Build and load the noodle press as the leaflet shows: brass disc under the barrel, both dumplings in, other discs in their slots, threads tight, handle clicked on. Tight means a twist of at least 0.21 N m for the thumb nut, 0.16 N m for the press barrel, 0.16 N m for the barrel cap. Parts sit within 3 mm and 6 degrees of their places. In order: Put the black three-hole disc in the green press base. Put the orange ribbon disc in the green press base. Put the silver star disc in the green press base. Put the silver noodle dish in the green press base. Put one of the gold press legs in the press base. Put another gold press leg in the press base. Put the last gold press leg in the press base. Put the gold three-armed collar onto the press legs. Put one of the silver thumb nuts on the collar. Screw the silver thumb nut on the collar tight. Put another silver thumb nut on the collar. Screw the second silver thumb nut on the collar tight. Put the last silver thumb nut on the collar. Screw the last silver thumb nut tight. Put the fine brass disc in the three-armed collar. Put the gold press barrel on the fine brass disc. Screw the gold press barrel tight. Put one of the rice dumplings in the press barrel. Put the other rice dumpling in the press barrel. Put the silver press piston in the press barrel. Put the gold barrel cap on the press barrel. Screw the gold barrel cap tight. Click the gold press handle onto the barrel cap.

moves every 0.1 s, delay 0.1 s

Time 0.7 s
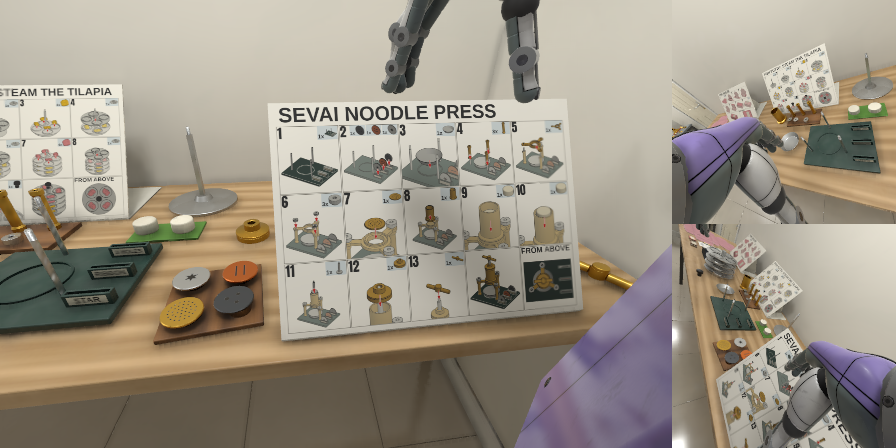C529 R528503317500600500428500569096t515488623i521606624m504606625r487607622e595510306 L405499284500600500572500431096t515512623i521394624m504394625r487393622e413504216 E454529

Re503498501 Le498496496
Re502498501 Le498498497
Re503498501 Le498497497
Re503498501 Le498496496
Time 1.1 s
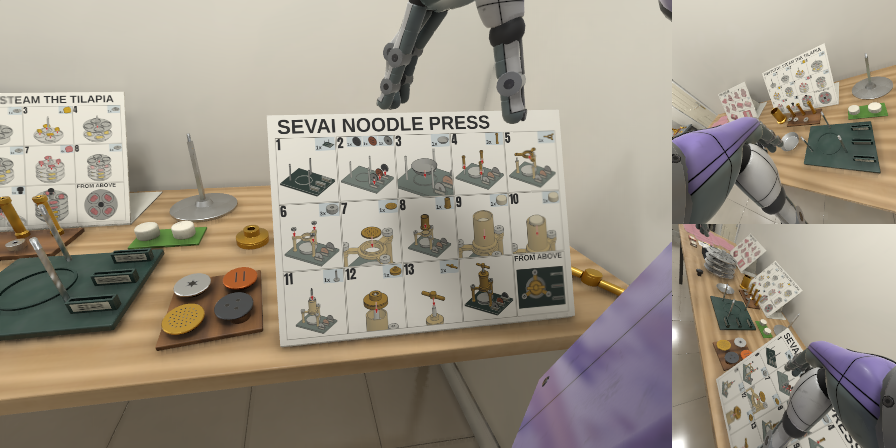C529 R527507318500600500428500569096t515488623i521606624m504606625r487607622e595514308 L404502285500600500572500431096t515512623i521394624m504394625r487393622e412507216 E454529

Re503498501 Le498495495
Re502498502 Le497496495
Re503498502 L499501500e497495495
Re503498501 Le497494494
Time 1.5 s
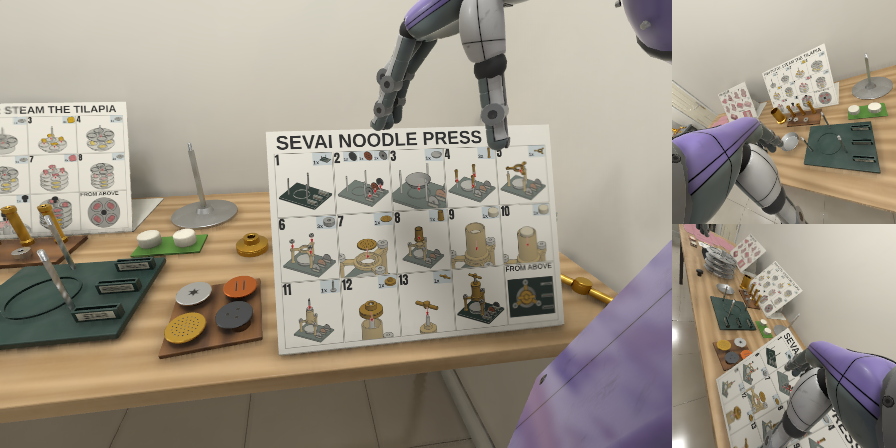C529 R525514319500600500428500569096t515488623i521606624m504606625r487607622e595519310 L403510286500600500572500431096t515512623i521394624m504394625r487393622e409512215 E454529

Re502499501 Le497494495
Re502498501 Le498494495
R500501500e501499501 Le498492495
Re501500501 Le498494495
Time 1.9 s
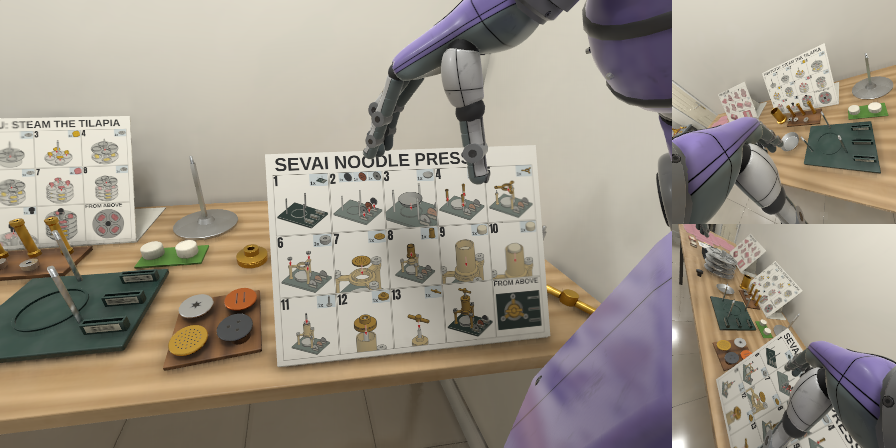C529 R524522321500600500428500569096t515488623i521606624m504606625r487607622e595526311 L401517288500600500572500431096t515512623i521394624m504394625r487393622e407517214 E454529

Re500500501 Le498493495
Re500499500 Le498492494
Re499500500 L500501500e498492494
Re500500499 Le499493495
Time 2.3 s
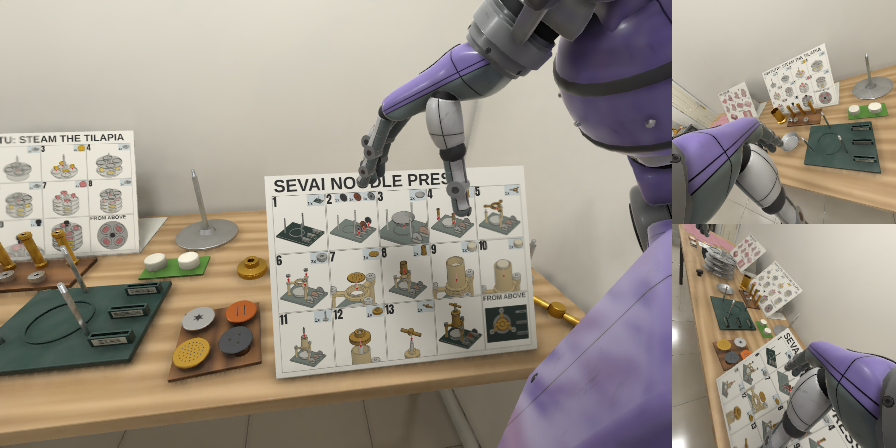C529 R523530322500600500428500569096t515488623i521606624m504606625r487607622e593534313 L400525289500600500572500431096t515512623i521394624m504394625r487393622e405522213 E454529

Re499500499 Le499493495
Re499501499 Le500494494
Re498501498 Le500493494
Re498502497 L500500500e500491494
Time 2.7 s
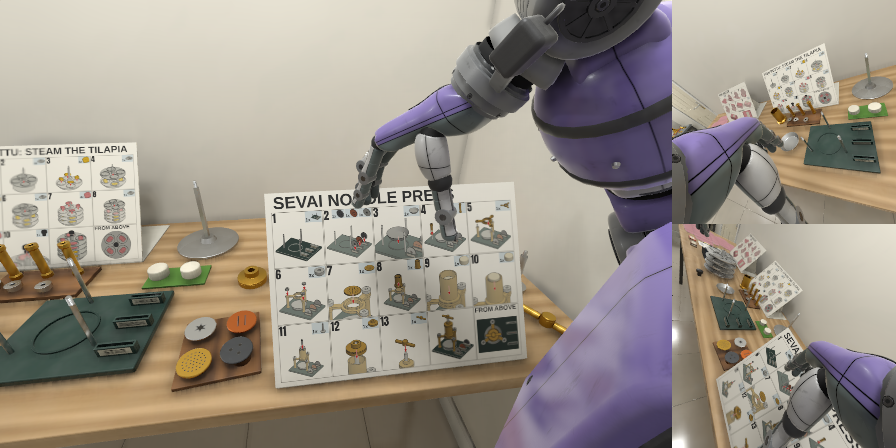C529 R521538323500600500428500569096t515488623i521606624m504606625r487607622e592542314 L399533290500600500572500431096t515512623i521394624m504394625r487393622e403527212 E454529

Re498502496 Le500490493
Re498502495 Le500490493
Re498502495 Le501490494
Re498502494 Le501491494
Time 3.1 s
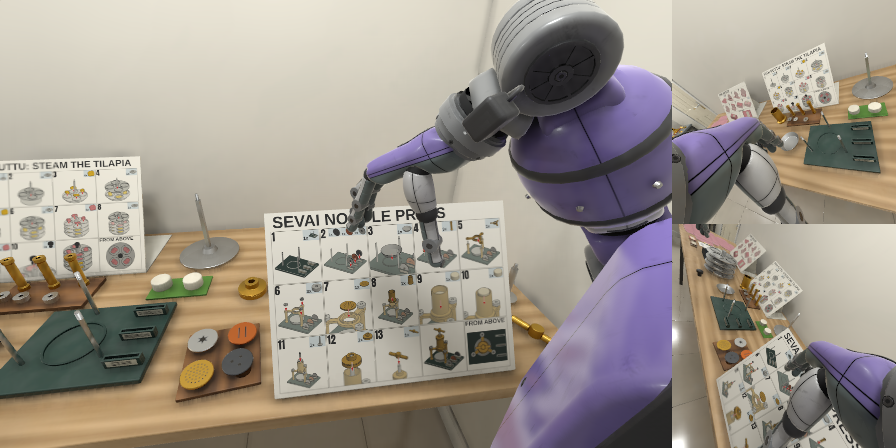C529 R520547325500600500428500569096t515488623i521606624m504606625r487607622e590553314 L397543292500600500572500431096t515512623i521394624m504394625r487393622e402532211 E454529

Re498501493 Le502490494
Re498501491 Le502490494
Re498501490 Le503489493
Re499500488 Le503488493
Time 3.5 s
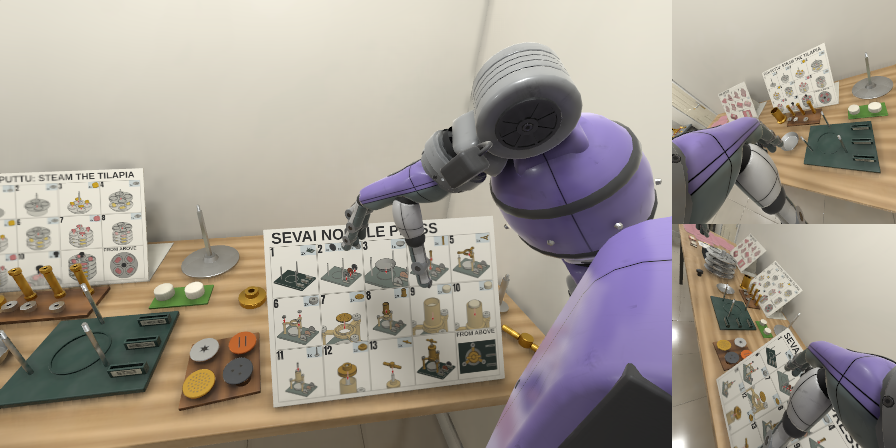C529 R518556326500600500428500569096t515488623i521606624m504606625r487607622e587562312 L396551293500600500572500431096t515512623i521394624m504394625r487393622e401537210 E454529

Re500499487 Le504487493
Re500498486 Le505487493
Re501497484 Le505487493
Re501496483 Le506486493
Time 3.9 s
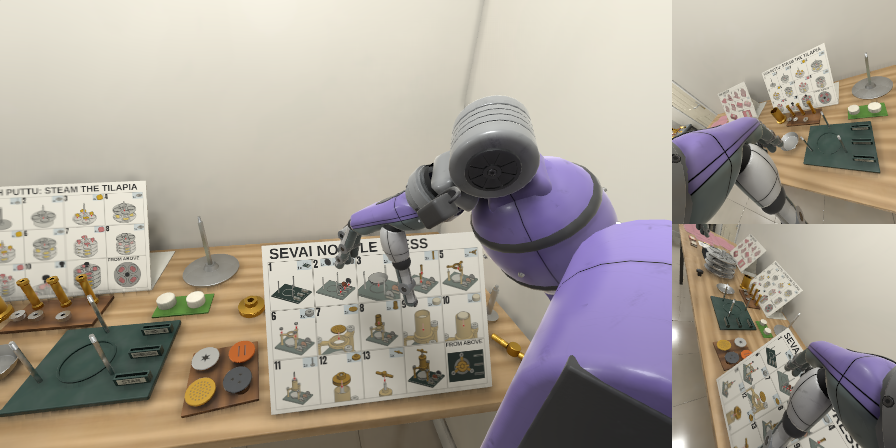C529 R515567329500600500428500569096t515488623i521606624m504606625r487607622e584573308 L393562296500600500572500431096t515512623i521394624m504394625r487393622e400541209 E454529

Re502495482 Le507485493
Re502493482 Le508484493
R500499500e503493483 Le509484494
Re503493486 Le508487495
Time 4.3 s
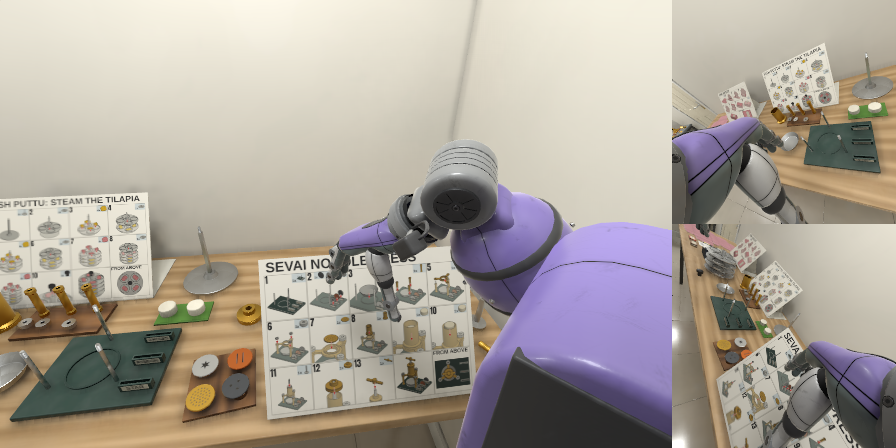C529 R512576332500600500428500569096t515488623i521606624m504606625r487607622e582580306 L389571299500600500572500431096t515512623i521394624m504394625r487393622e399545210 E454529

Re502494488 L500500500e508489496
Re502495490 Le507491497
Re502495492 L500497500e506491497
Re502495494 L500499499e505493498
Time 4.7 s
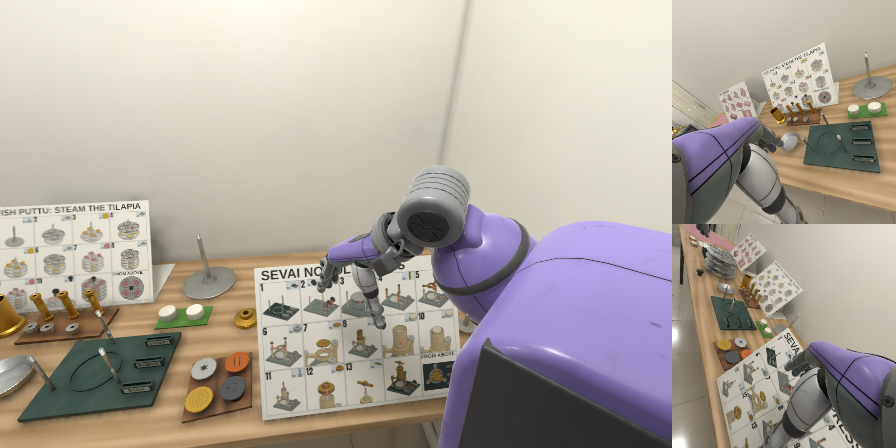C529 R508583336500600500428500569096t515488623i521606624m504606625r487607622e579585304 L386578303500600500572500431096t515512623i521394624m504394625r487393622e399548212 E454529

R500498500e501496495 Le505494498
Re501497496 L500497500
hold
hold
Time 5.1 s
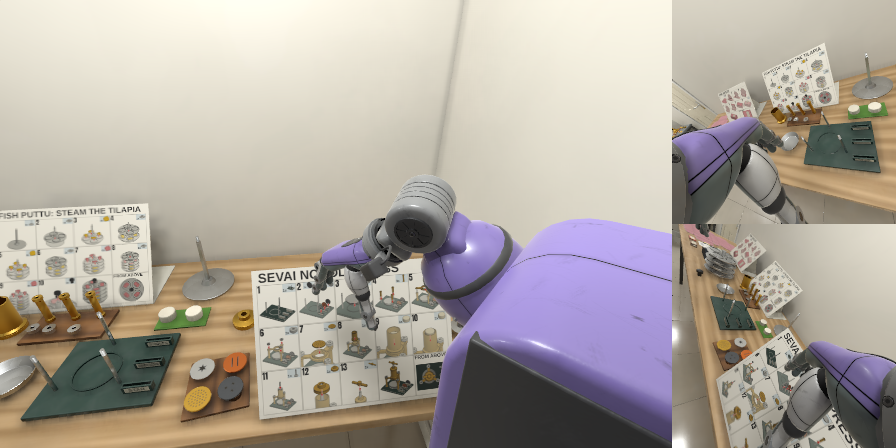C529 R506586338500600500428500569096t515488623i521606624m504606625r487607622e577586304 L383582305500600500572500431096t515512623i521394624m504394625r487393622e398549214 E454529

hold
hold
hold
hold
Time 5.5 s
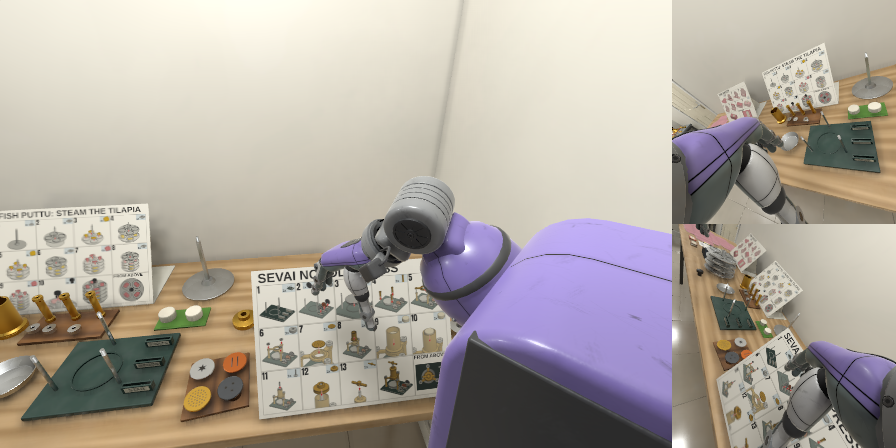C529 R506586338500600500428500569096t515488623i521606624m504606625r487607622e577586304 L383582305500600500572500431096t515512623i521394624m504394625r487393622e398549214 E454529

E502501
E518504
E547512
E582520
E612528
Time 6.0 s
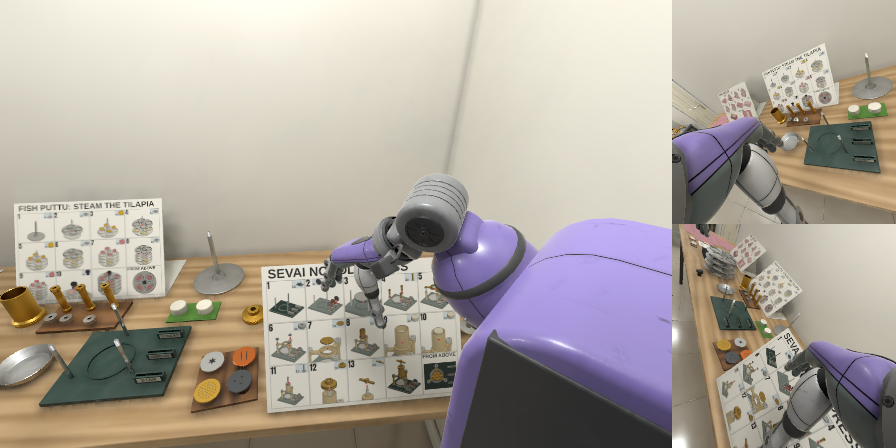C530 R513586338500600500432500574096t515488623i521606624m504606625r487607622e582586299 L388581312500600500568500427096t515512623i521394624m504394625r487393622e398548220 E458530

E627531
E625531
E606526
E571518
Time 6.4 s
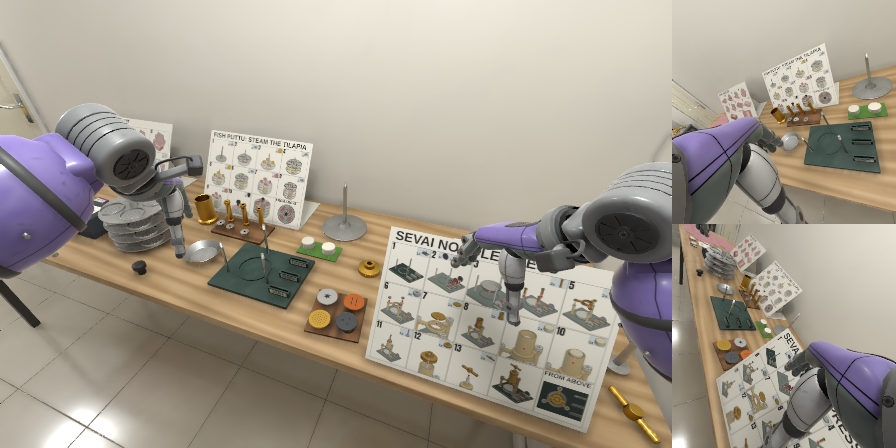C537 R571582318500600500481500598096t515488623i521606624m504606625r487607622e610582248 L452577361500600500519500402096t515512623i521394624m504394625r487393622e412544278 E489537

hold
hold
hold
hold
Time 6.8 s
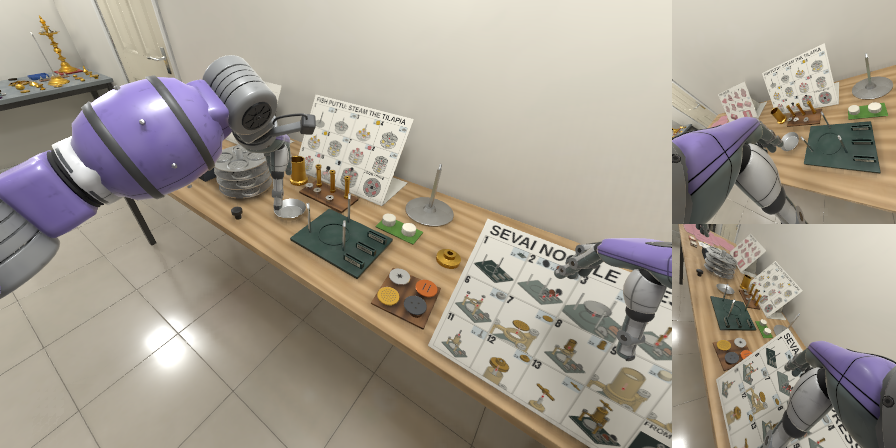C540 R587581304500600500499500600096t515488623i521606624m504606625r487607622e612581229 L478576369500600500501500400096t515512623i521394624m504394625r487393622e423543294 E500540

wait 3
E500508
E500524
E500535
E500532
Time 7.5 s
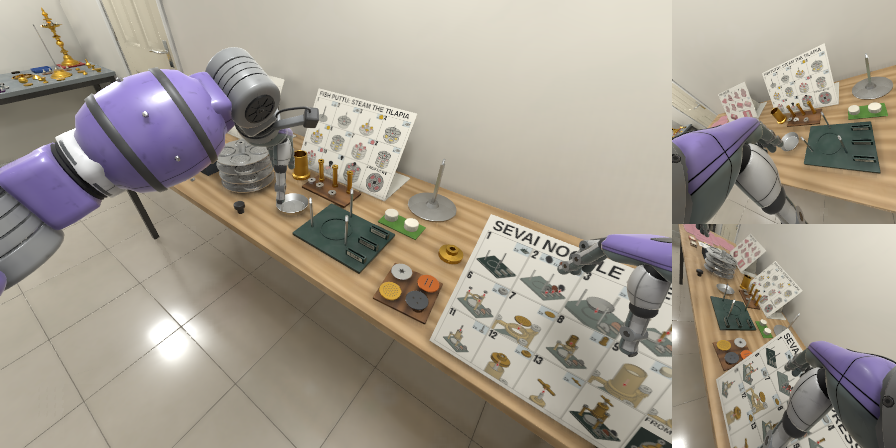C543 R587580305500600500499500600096t515488623i521606624m504606625r487607622e612580229 L478575369500600500501500400096t515512623i521394624m504394625r487393622e423542295 E500543

hold
hold
hold
hold
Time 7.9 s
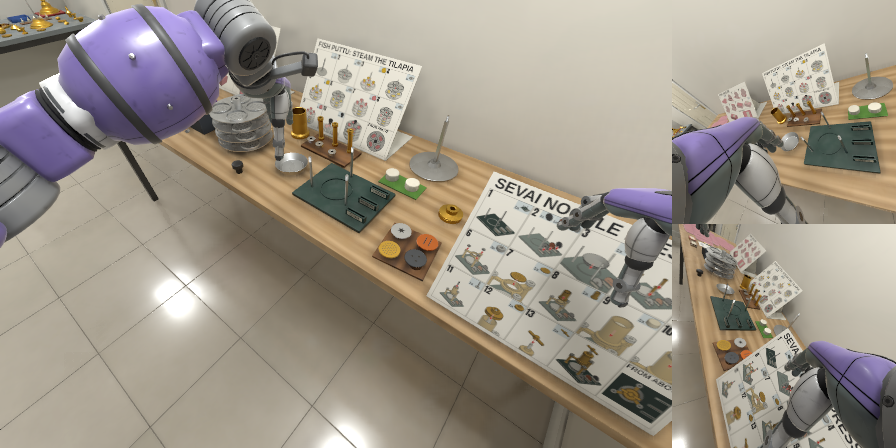C548 R587578306500600500499500600096t515488623i521606624m504606625r487607622e612578231 L478573371500600500501500400096t515512623i521394624m504394625r487393622e423540296 E500548

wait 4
Li501500500m501500500r500516501
Li502500500r500544493
Li502500500m502500500r502561465
Lr503545448
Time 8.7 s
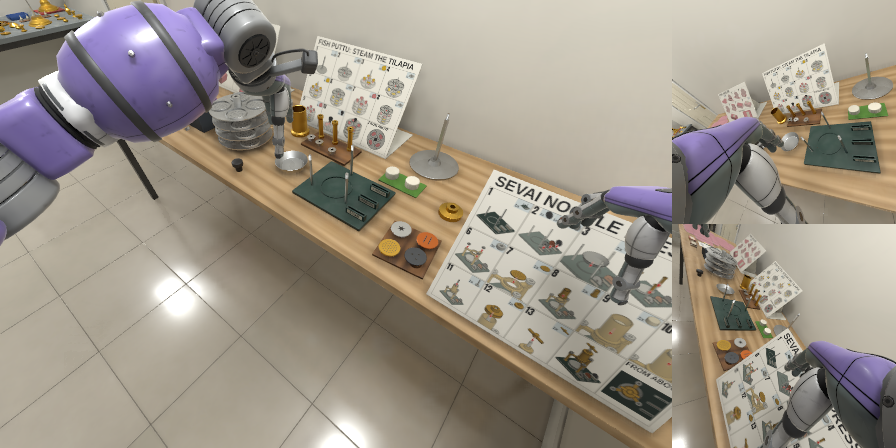C548 R587578306500600500499500600096t515488623i521606624m504606625r487607622e612578231 L478573371500600500501500400096t515512623i522395624m505394625r487415622e423540296 E500548

Lr502519459
hold
Lr500500494
Lr500499496
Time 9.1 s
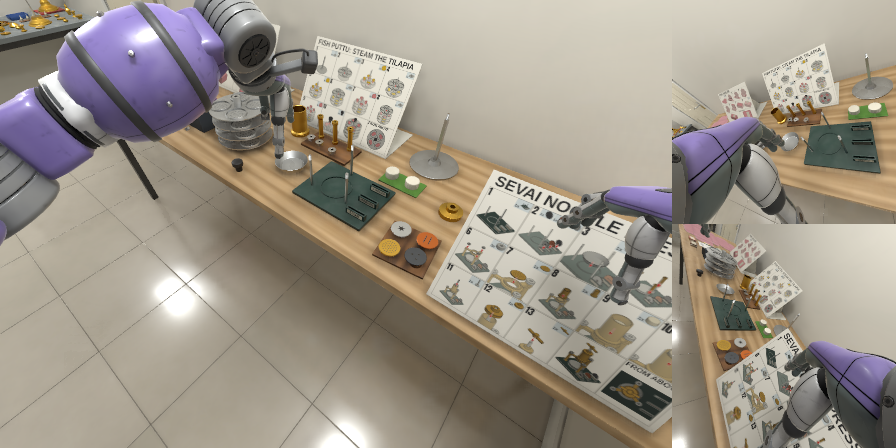C548 R587578306500600500499500600096t515488623i521606624m504606625r487607622e612578231 L478573371500600500501500400096t515512623i523394624m506394625r490461570e423540296 E500548

hold
Ri501500500m501500500r500484501
Ri502500500r500456492
Ri502500500m502500500r502439465
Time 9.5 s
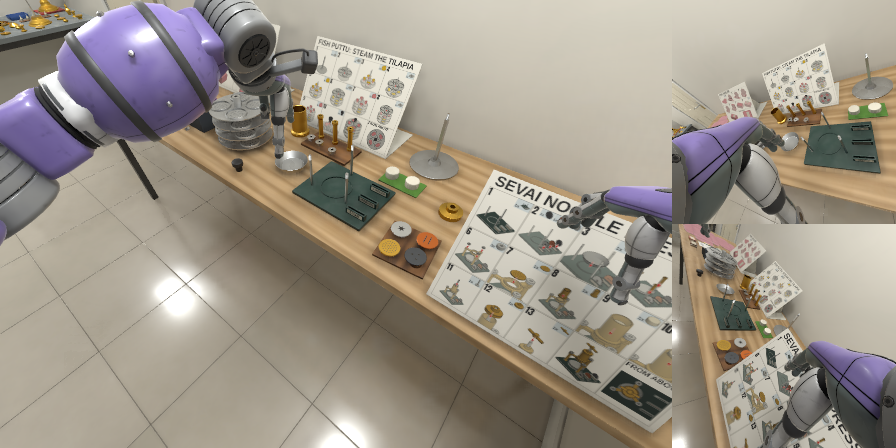C548 R587578306500600500499500600096t515488623i522605624m505606625r487595623e612578231 L478573371500600500501500400096t515512623i523394624m506394625r490460566e423540296 E500548

Rr503455448
hold
hold
Rr500500494
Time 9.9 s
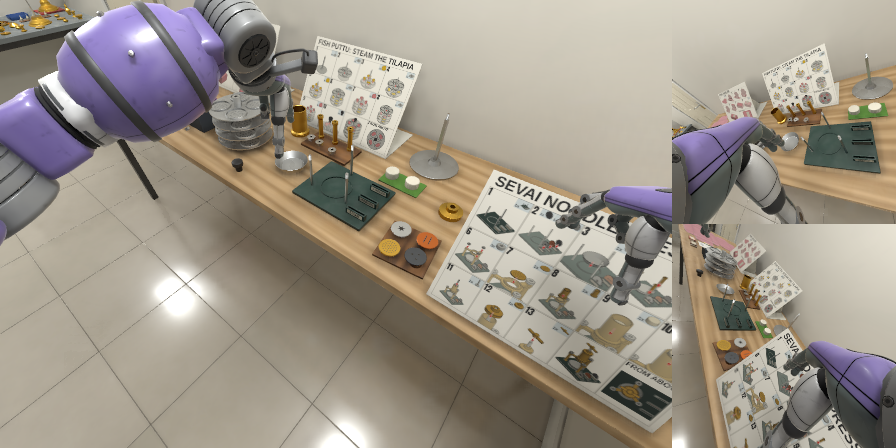C548 R587578306500600500499500600096t515488623i523606624m506606625r490540573e612578231 L478573371500600500501500400096t515512623i523394624m506394625r490460566e423540296 E500548

Rt500501501i500498501m500498500r500501496
R493502504500499500500t500503501i500496501
R483505508500498500500t500501500m500499500
R470508514500496500500t500504501
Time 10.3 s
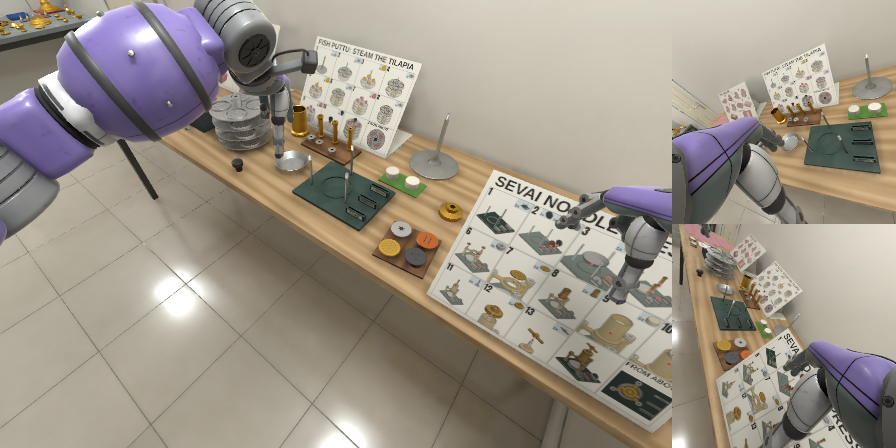C548 R586578306500600500499500600096t515489623i523603625m506605625r490540567e612578231 L478573371500600500501500400096t515512623i523394624m506394625r490460566e423540296 E500548

R461511519500495500500t500512502i500496501m500495500r500500498e493501525
R455513523500494500500t500503501i501499500m500499500r500500499e487505532
R451513524501494500500t500503500i501496500m500495500
R449515525500493501500t500502499i500497499m500495500r500500501
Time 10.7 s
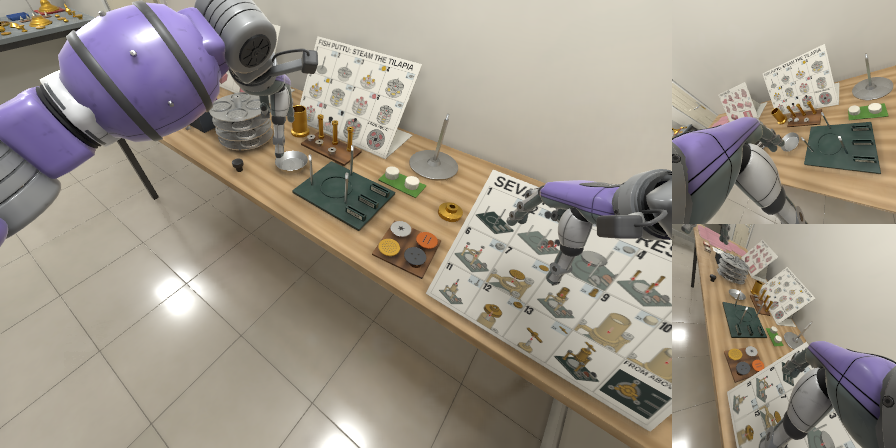C548 R572583314501600500492500600088t515497625i523599626m506602625r490540565e610578242 L478573372500600500501500400096t515512623i523394624m506394625r490460566e424540296 E500548

R450513525500493501500t500502500i500496500m500494500
R451513524501493501500t500503500i500496500m500495500
R450514524501493500500t500504500i500495500m500495500
R454514523501494500500t500503500i500496500m500495500
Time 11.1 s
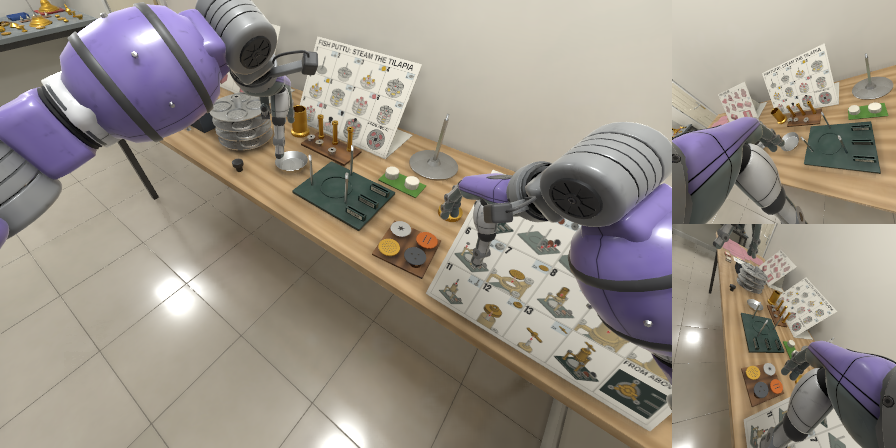C548 R551589324500600499483501598081t515499625i524594626m506596625r490540566e599583257 L478573371500600500501500400096t515512623i523394624m506394625r490460566e424540296 E500548

R457513521500495501500t500503500i500495500m500495500
R466510517500496501500t500503500m500495500
R476507512501496500500
R488504506t500503500
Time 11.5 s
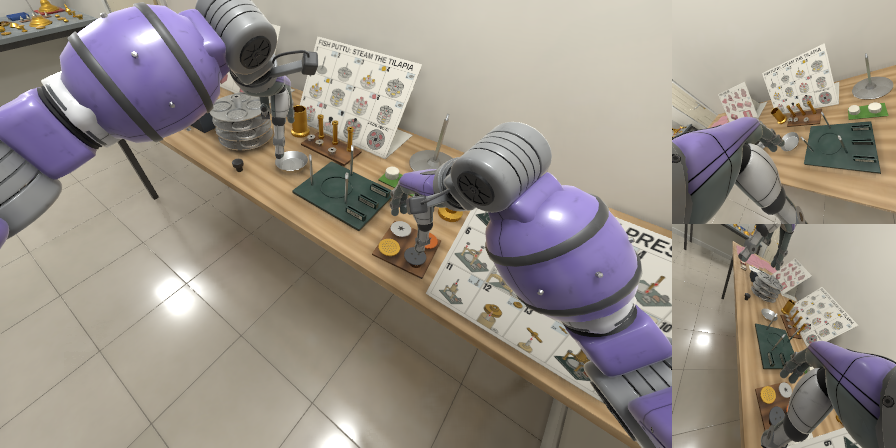C548 R532594334501600499475501597069t515504625i524588625m506588625r490540566e585586268 L478573371500600500501500400096t515512623i523394624m506394625r490460566e424540296 E500548

Rt500506500i500496500m500496500r500500499
R499500500t500499500i500499500m501500500r500499500
Rt500500499i500501500m500501500
Rt500499500
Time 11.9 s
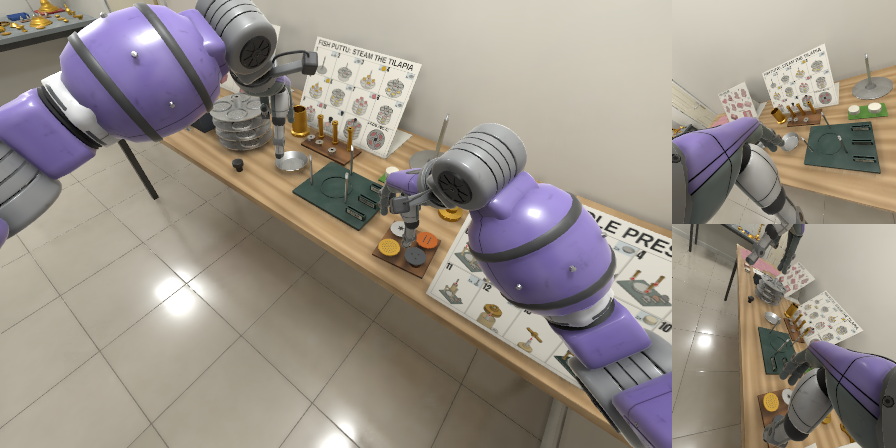C548 R530595335501600500473500596065t515506625i524586625m506586625r490540566e584586269 L478573371500600500501500400096t515512623i523394624m506394625r490460566e424540296 E500548

Ri500501500 B503502497
Rr500501500 B508506491
B515510483
B522515475
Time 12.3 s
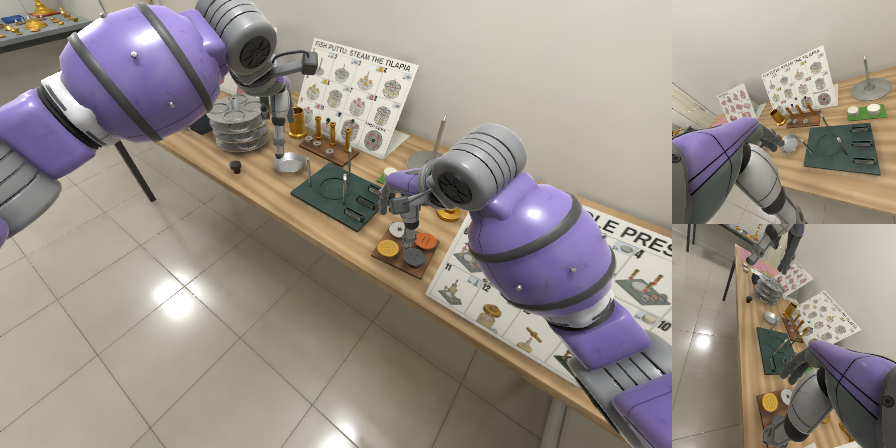C548 R530595335500600500473500596066t515506625i524587625m506587625r490540566e584586269 L478573371500600500501500400096t515512623i523394624m506394625r490460566e423540296 E500548

B529520467
B536524460
B541526455
B546529449
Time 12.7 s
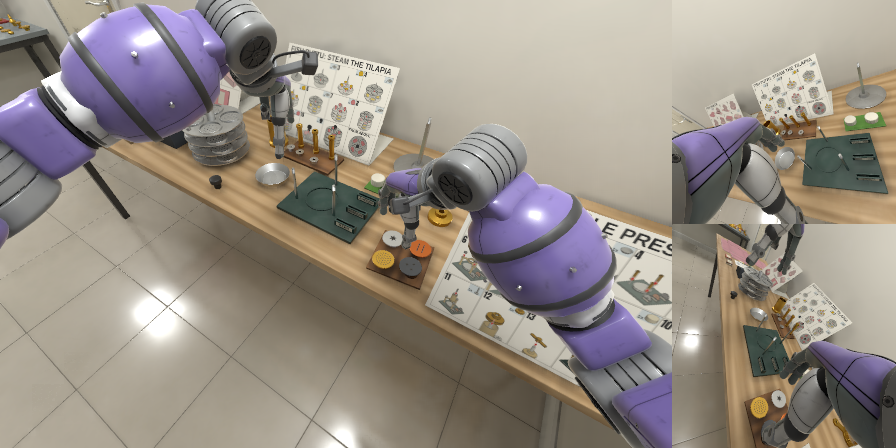C548 R530595335500600500473500596066t515506625i524587625m506587625r490540566e585586268 L478573371500600500501500400096t515512623i523394624m506394625r490460566e424540293 E500548

B550532445
B554534441
B556535438
B557536437
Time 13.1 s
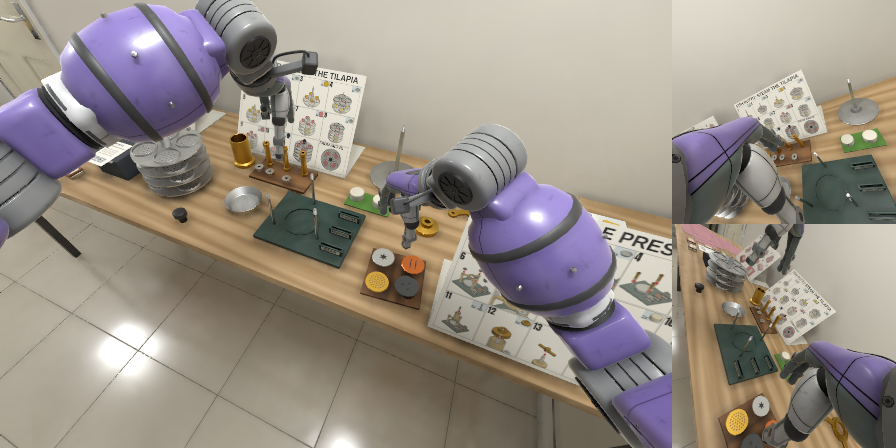C548 R530595335501600500473500596066t515506625i524587625m506587625r490541566e584586269 L478573371500600500501500400096t515512623i523394624m506394625r490460566e424540297 E500548

B556535438
B556535438
B553533441
B551532444
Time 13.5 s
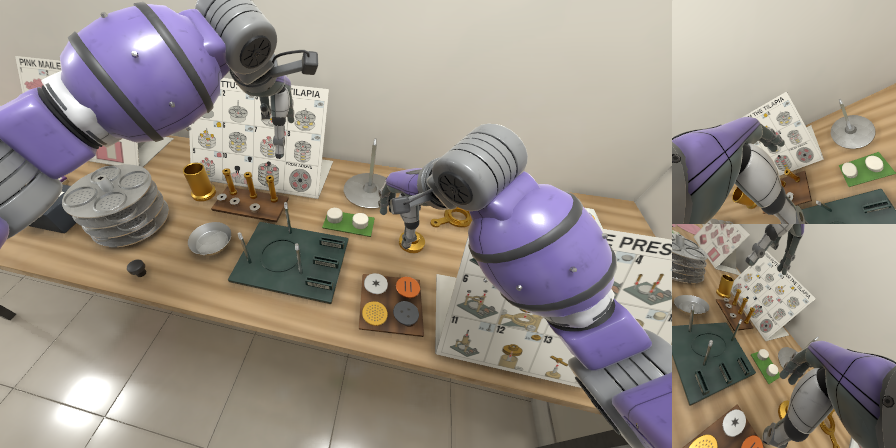C548 R530595334501600500473500596066t515506625i524587625m506587625r490541566e585586268 L478573371500600500501500400096t515512623i523394624m506394625r490460566e424540292 E500548

B547530448
B543528452
B537525458
B531521465
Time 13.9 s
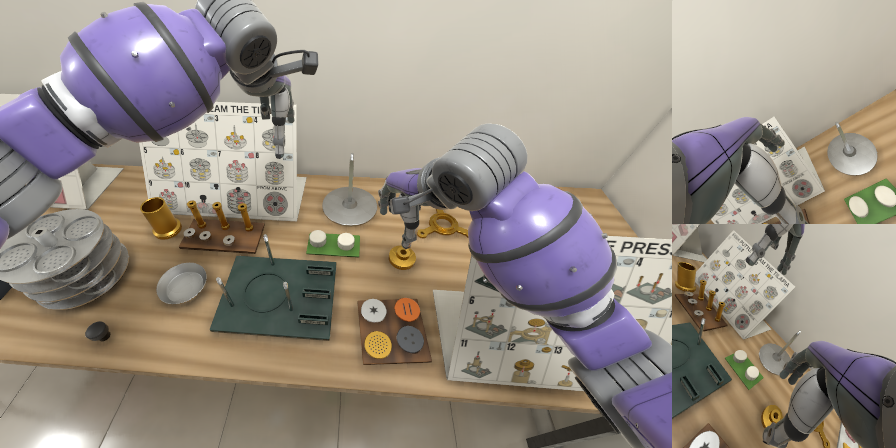C548 R530595334501600500473500596066t515506625i524587625m506587625r490541566e585586267 L478574371500600500501500400096t515512623i523394624m506394625r490460566e424540293 E500548

B525517472
B519512479
B511508487
hold
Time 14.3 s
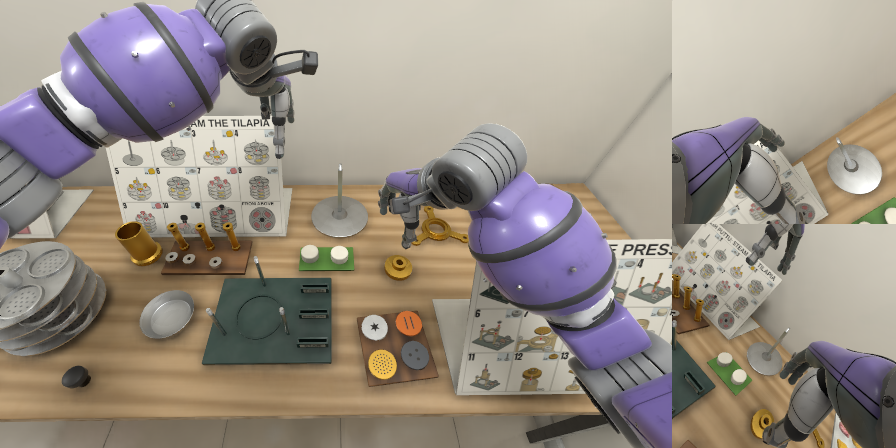C548 R530595334501600500473500596066t515506625i524587625m506587625r490541566e585586268 L478574371500600500501500400096t515512623i523394624m506394625r490460566e424540295 E500548

R501499498
hold
hold
hold
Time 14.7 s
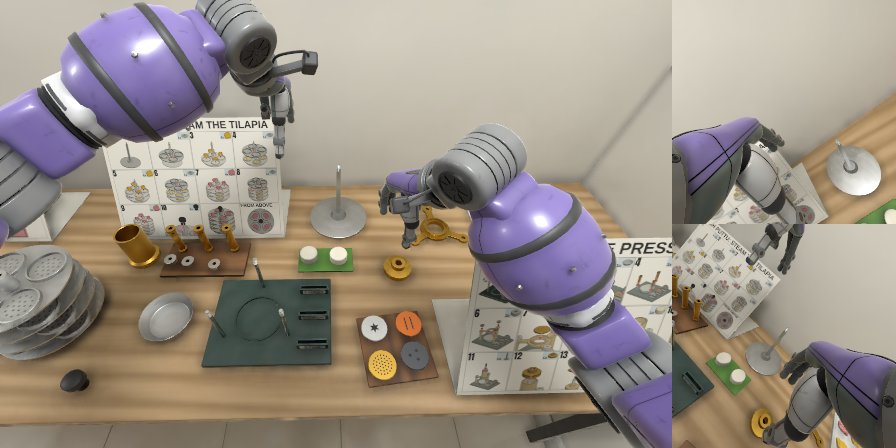C548 R530595335501600500473500596066t515506625i524587625m506587625r490541566e584586269 L478573371500600500501500400096t515512623i523394624m506394625r490460566e424540297 E500548

hold
hold
hold
hold
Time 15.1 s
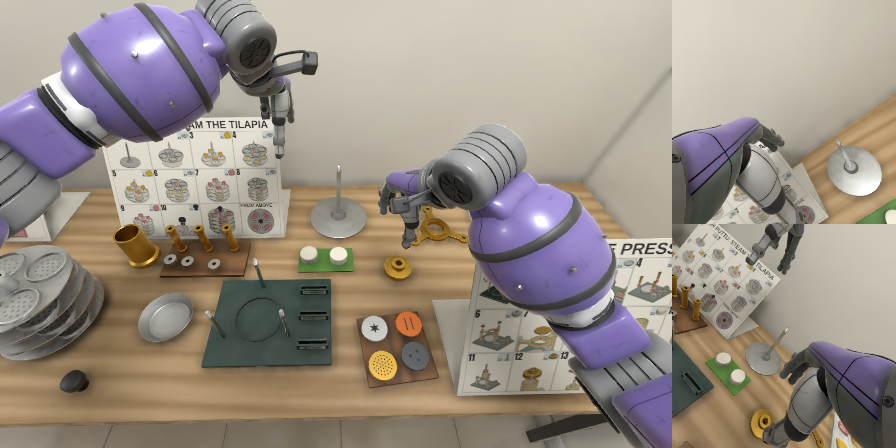C548 R530595335501600500473500596066t515506625i524587625m506587625r490541566e584586269 L478573371500600500501500400096t515512623i523394624m506394625r490460566e424540296 E500548

R500501499500501500500
R503507492500506500500
R505514484500513500500
R508522474500521500500
R510529467501526500500
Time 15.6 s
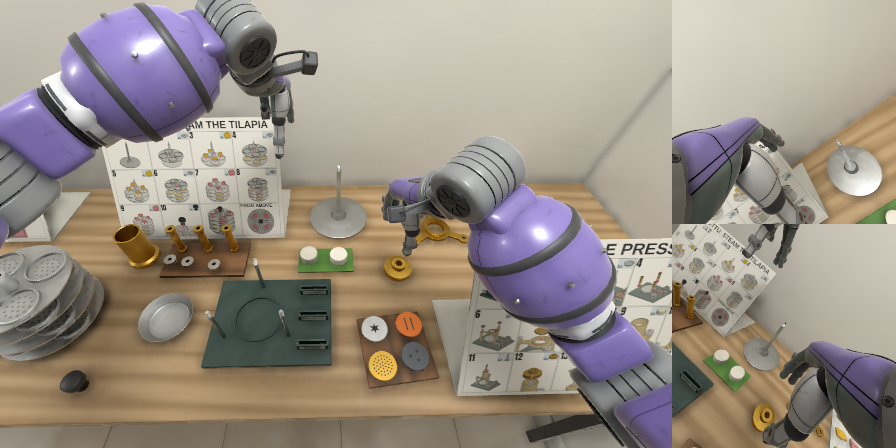C548 R531598331500600500482500598066t515506625i524587625m506587625r490541566e584588265 L478573371500600500501500400096t515512623i523394624m506394625r490460566e424540296 E500548

R511533463501529500500
R511533462500531500500
R511533461500531499500
R512534460500531499500
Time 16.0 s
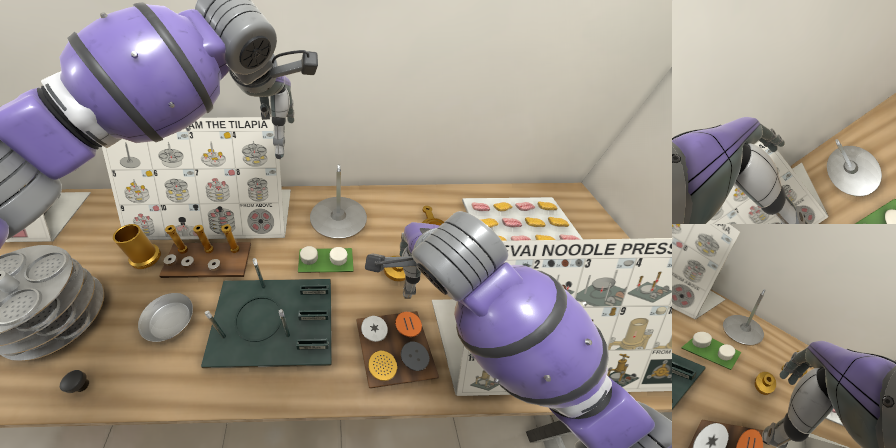C548 R536612315500600501527499596066t515506625i524587625m506587625r490541566e581598246 L478573371500600500501500400096t515512623i523394624m506394625r490460566e424540296 E500548

R511532463500530499500
R509529466500527499500
R507523474500521499500
R506517482500514500500e486506475
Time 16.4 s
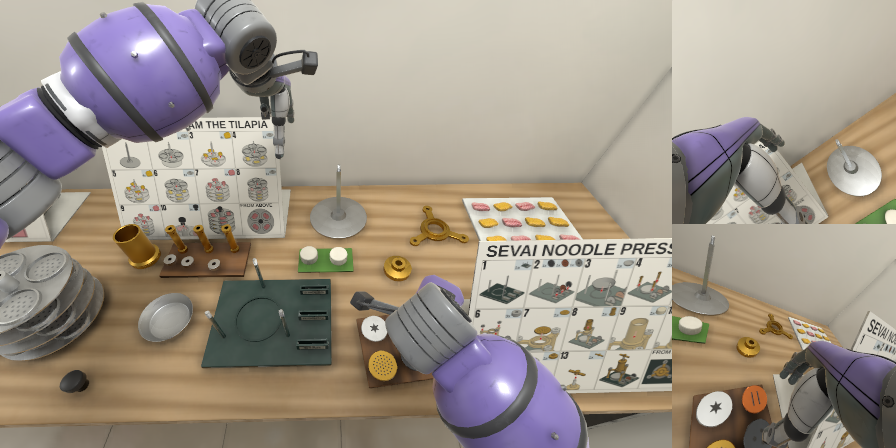C548 R540623302501600501560499580066t515506625i524587625m506587625r490541566e577602234 L478573371500600500501500400096t515512623i523394624m506394625r490460566e424540296 E500548

R503509491500508500500e488504483
R501503497
hold
hold
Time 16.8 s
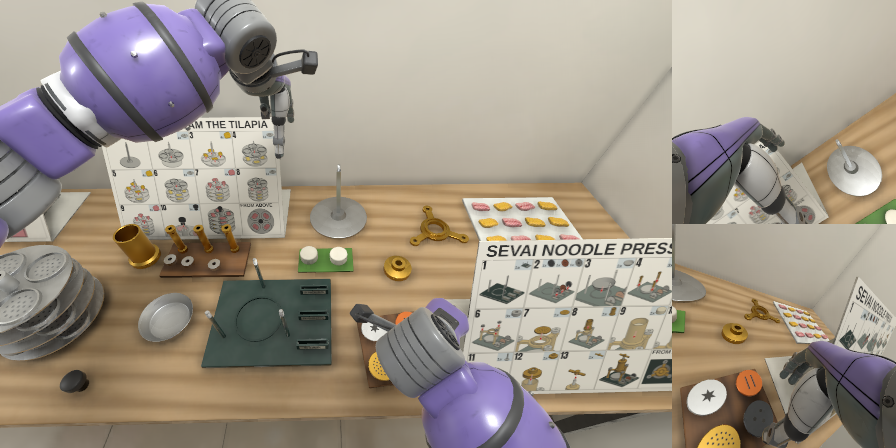C548 R541627297501600502570498571066t515506625i524587625m506587625r490541566e573603227 L478573371500600500501500400096t515512623i523394624m506394625r490460566e424540297 E500548

R500508500e495502492
R501517499e491502485
R501525499
R501529499
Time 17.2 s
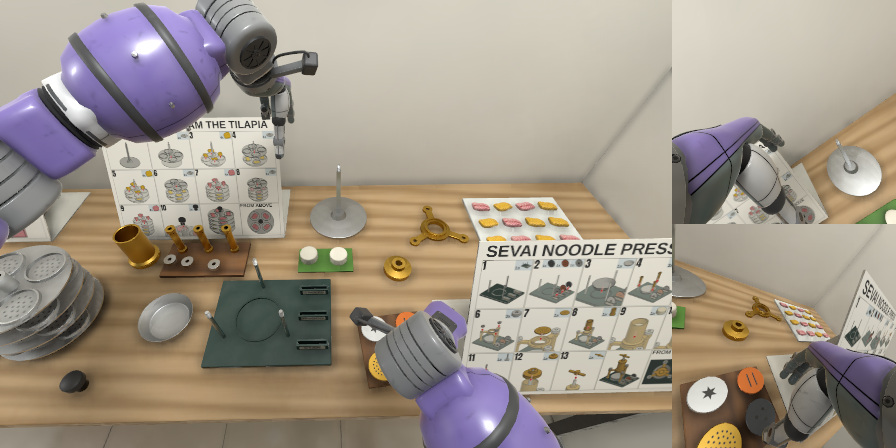C548 R542632297501600501570499571066t515506625i524587625m506587625r490541566e571604222 L478573371500600500501500400096t515512623i523394624m506394625r490460566e424540296 E500548

R501528500
R501525499
R501519500
R501515500
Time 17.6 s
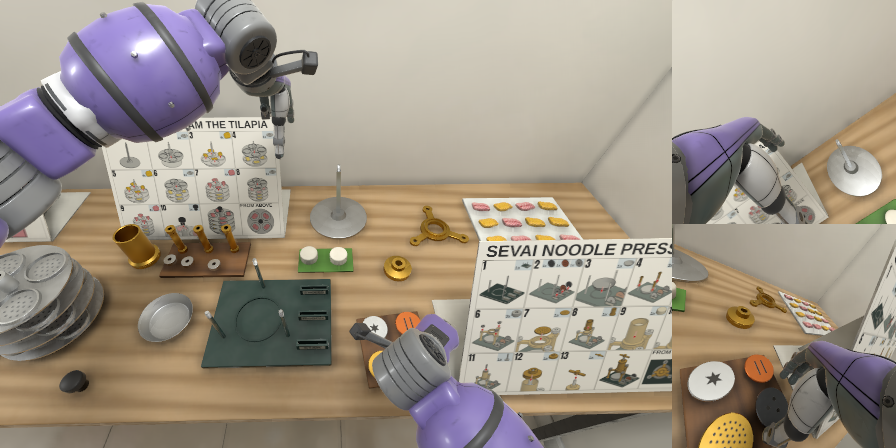C548 R542643297501600501570498571066t515506625i524587625m506587625r490541566e572603219 L478573371500600500501500400096t515512623i523394624m506394625r490460566e424540296 E500548

R500509500
hold
hold
hold
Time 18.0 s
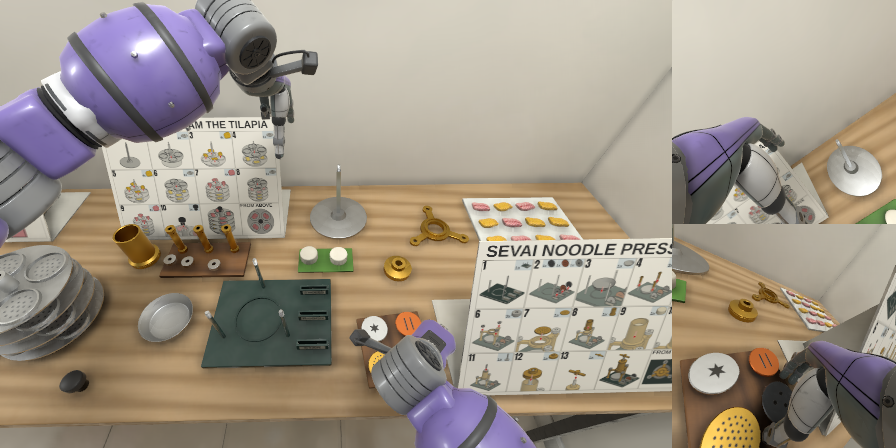C548 R542646297501600501570498571066t515506625i524587625m506587625r490541566e572603219 L478573371500600500501500400096t515512623i523394624m506394625r490460566e424540296 E500548

Rt500503500i500495500m500495500
hold
Rt500503500i500495500m500495500
Rt500503500i500495500m500495500
Rt500503500i500495500m500495500
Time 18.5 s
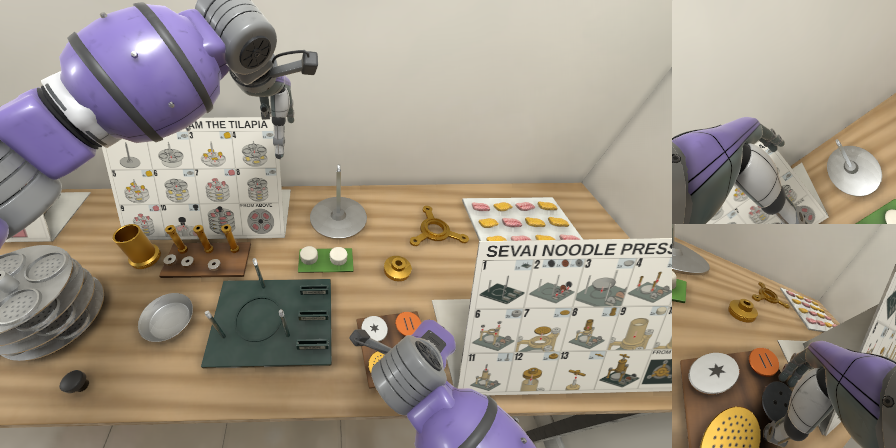C548 R542646297501600501570498571057t515509625i524582625m506582625r490541566e572603219 L478573371500600500501500400096t515512623i523394624m506394625r490460566e424540296 E500548

Rt500503500i500495500m500495500
Rt500504500i500495500m500495500
Rt500499500i500498500m500495500
Ri500500499m500498500
Rt500505499i500498499r500500499
